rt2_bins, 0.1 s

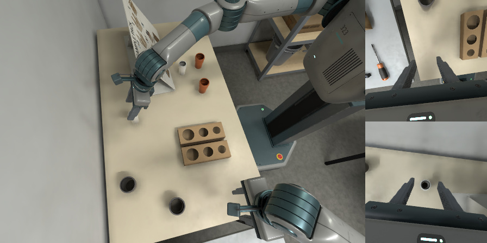R 881 15 126, 41 1 -91, 4 -100 0, 69. L 556 415 177, 0 0 -100, 3 -100 0, 61. Camera 765 365 779, -12 -38 -92, -99 15 6

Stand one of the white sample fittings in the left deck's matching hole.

0 128 128 124 128 128 128 118 128 128 128 128 128 128 133
